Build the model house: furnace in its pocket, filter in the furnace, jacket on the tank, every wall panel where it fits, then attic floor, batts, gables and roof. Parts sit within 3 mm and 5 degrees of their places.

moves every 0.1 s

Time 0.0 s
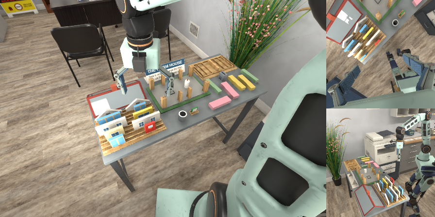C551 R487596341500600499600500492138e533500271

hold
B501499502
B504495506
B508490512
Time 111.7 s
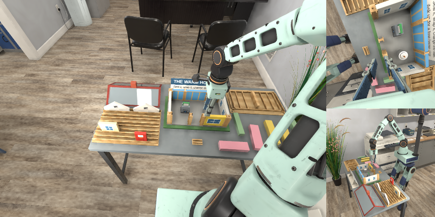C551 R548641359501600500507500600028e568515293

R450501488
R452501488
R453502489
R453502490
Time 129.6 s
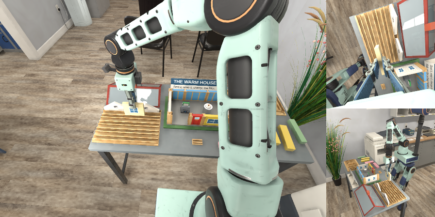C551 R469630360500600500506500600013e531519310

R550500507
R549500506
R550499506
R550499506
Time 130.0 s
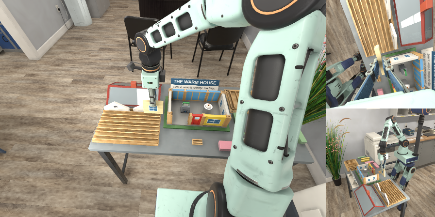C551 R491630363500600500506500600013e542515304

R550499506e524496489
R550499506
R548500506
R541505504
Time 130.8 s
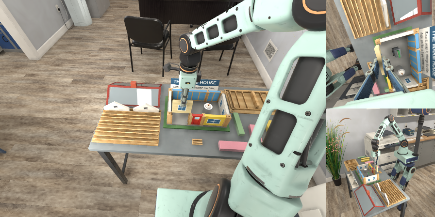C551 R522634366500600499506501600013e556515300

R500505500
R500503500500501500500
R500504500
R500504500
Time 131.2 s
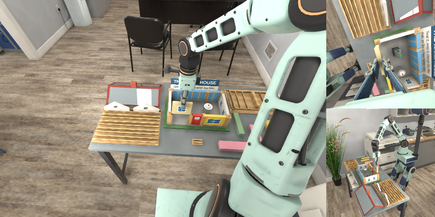C551 R522636366501600499507501600013e556515301

R500504500
R500503500
R500502500
R500501500
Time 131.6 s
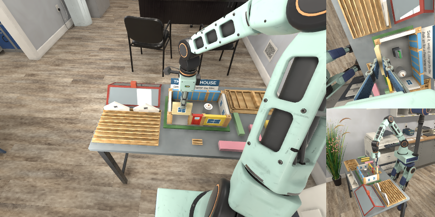C551 R523638366501600499507501600013e556516302

hold
hold
R500500501
R500501501
hold
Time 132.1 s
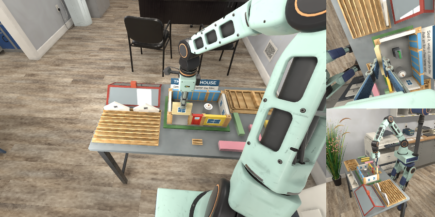C551 R523638367501600499507501600013e556516302

R500502500
R500503500
R500504500
R500505500
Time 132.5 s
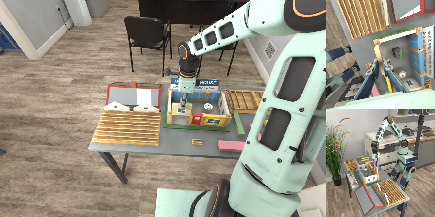C551 R522640367501600499507501600013e556517303

R500505500
hold
hold
hold
R501502500
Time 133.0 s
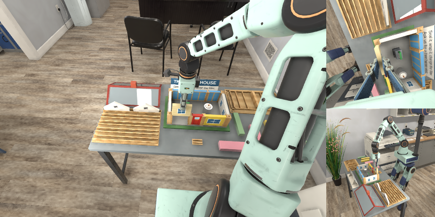C551 R522641367501600499507501600013e556517304

R501505500
R500509500
R500512500
R499515500
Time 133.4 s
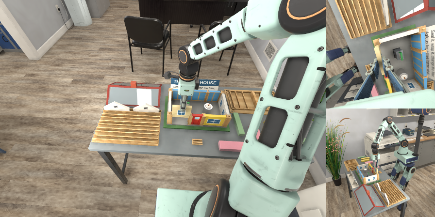C551 R523645367501600499507501600013e556519306

R499516500
R499516501
R500516500
R501516500
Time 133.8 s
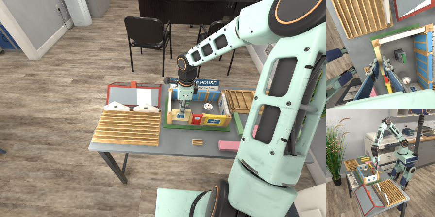C551 R522652367501600499507501600013e556522310

R500515500
R500513501
R501510500
R501507500
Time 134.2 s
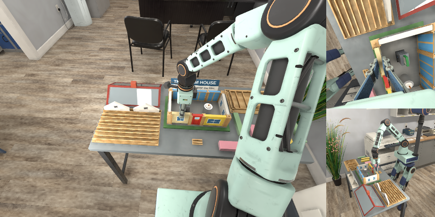C551 R523657367501600499507501600013e556525313

R500505501
R500503500
R500502500
hold
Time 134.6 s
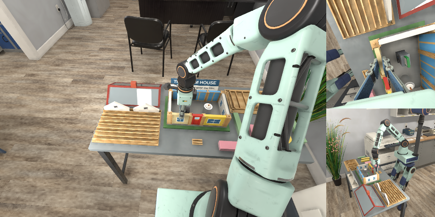C551 R523659367501600499507500600013e555525314

hold
R501502500500500500515
hold
hold
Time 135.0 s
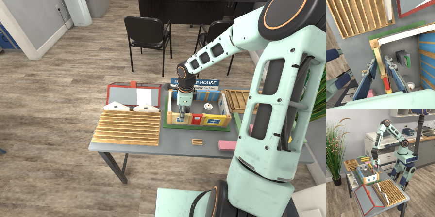C551 R523660367501600499507500600028e555526314

hold
hold
hold
R500492500
R500484500
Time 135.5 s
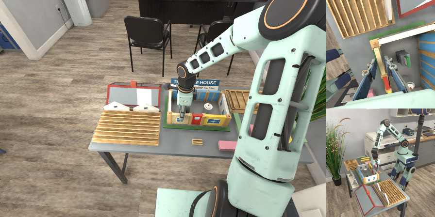C551 R523658367501600499507500600028e555525313

R501474500e505489486
R503467500500502500500
R515466504500508501500
R527472509500514503500
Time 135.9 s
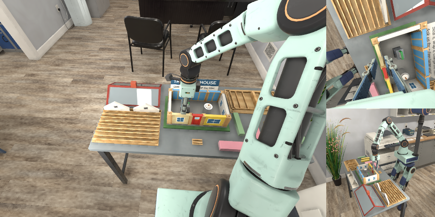C551 R526645368500600500512500599028e558519306

R538483513500517504500
R545493515500517503500
R547499516501517503500
R546502516501517503505
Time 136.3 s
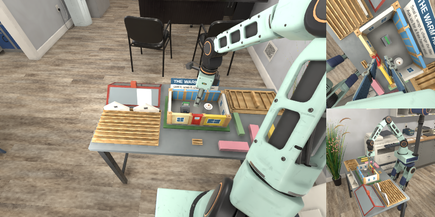C551 R544640374495600501537501593028e565519302

R548502515501517502500
R548500514502516502500
R549499514502517502500
R549499515502517502500
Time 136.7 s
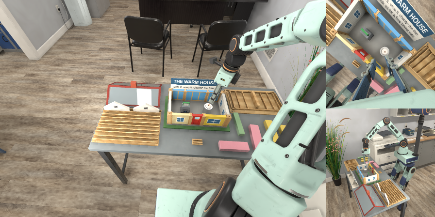C551 R566640380492600505560501580033e574523301

R547500516502517502500e520512500
R546500516503517502500
R546500515503517501504
R547500515503517501503
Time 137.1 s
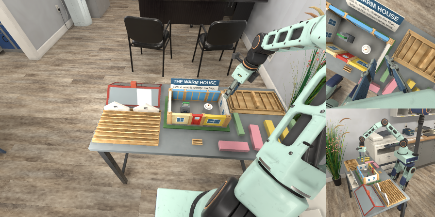C551 R584641386490599510576501565033e582528302

R547500515503517501500
R548500514503516501500
R548500515503517501500
R548501516503517501500
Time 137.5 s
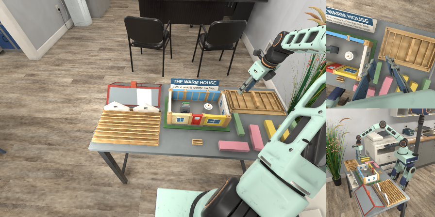C551 R606640392491598516590501544036e588536304

R548500517503517500500
R548500516503517500500
R546503516504517500500
R545509516504517500500
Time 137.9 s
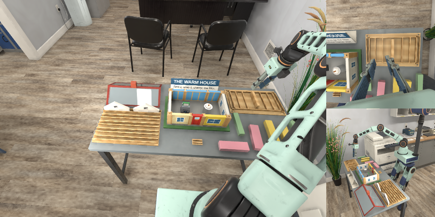C551 R627640399495598521598501519036e593547308

R536522515504517499500
R527535514503516499500
R514544511502510499500
R506548507
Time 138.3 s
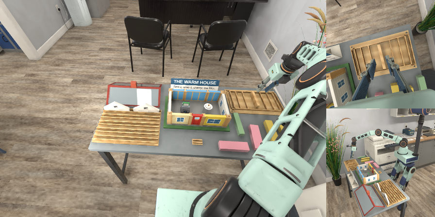C551 R642654405500597526600501494036e596562314

R501544505501501499500
R500537504
R499527504
R499518502
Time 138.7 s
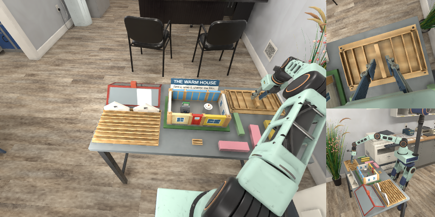C551 R643671407501596526600501493036e596573317

R499509501
R500504501
R500503500
R499504500
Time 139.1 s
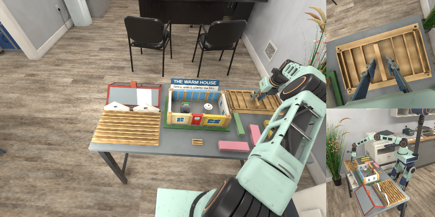C551 R643674407501596527600500493036e596575318

R499503500
R499502500
hold
R500501500
